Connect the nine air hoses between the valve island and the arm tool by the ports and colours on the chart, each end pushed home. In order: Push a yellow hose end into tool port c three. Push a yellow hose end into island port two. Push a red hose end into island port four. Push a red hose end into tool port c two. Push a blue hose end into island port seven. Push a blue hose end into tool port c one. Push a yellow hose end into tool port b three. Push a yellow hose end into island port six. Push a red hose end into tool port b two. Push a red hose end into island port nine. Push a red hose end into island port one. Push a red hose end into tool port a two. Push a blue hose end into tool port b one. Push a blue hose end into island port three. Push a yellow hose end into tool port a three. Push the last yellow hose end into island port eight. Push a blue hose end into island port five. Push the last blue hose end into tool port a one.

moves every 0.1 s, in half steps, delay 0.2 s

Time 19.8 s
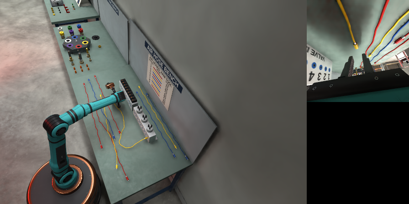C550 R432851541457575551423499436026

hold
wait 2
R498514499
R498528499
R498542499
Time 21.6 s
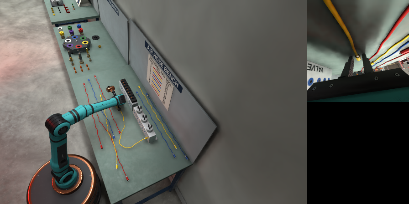C550 R432861541457574551423500437013

R498494499
R499480502
R498462503501502498500
R499448506501512498500
R498444508501524498500
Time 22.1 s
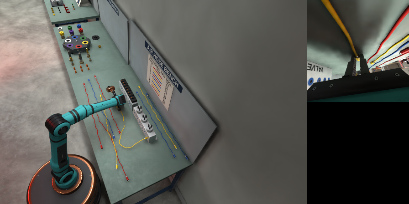C550 R432860541457574552423499437013

R497448510500538500500
R496456511500546500500
R497462512500552500500
R496464514501554498500
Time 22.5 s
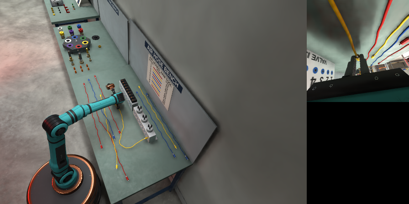C550 R431852543464574557415500447013

R498468515501554498500
R497468517501554498500
R499470522501554498500
R499472525503554499500
